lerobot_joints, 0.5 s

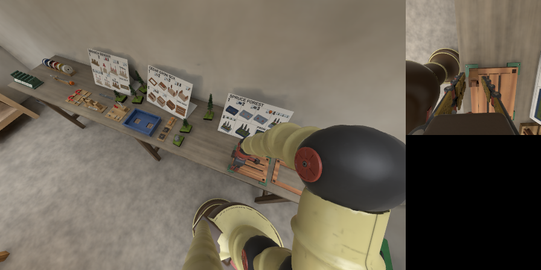R joints -37 3 39 117 -1 21 -69, 342 232 102, 1 0 -100, 96 28 1, 42. Torso joints 305. Base. Camera 27 236 928, 38 30 -88, 62 -78 0
{"j1.pos": -36.8, "j2.pos": 2.7, "j3.pos": 38.9, "j4.pos": 116.6, "j5.pos": -1.0, "j6.pos": 21.4, "j7.pos": -68.8, "grip.pos": 32, "t1.pos": 305.0, "forward.pos": 0.0, "left.pos": 0.0, "turn_left.pos": 0.0}

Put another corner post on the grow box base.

{"j1.pos": -23.9, "j2.pos": -0.9, "j3.pos": 33.4, "j4.pos": 115.6, "j5.pos": -0.5, "j6.pos": 31.4, "j7.pos": -82.1, "grip.pos": 36, "t1.pos": 305.0, "forward.pos": 0.1, "left.pos": -0.1, "turn_left.pos": 0.0}
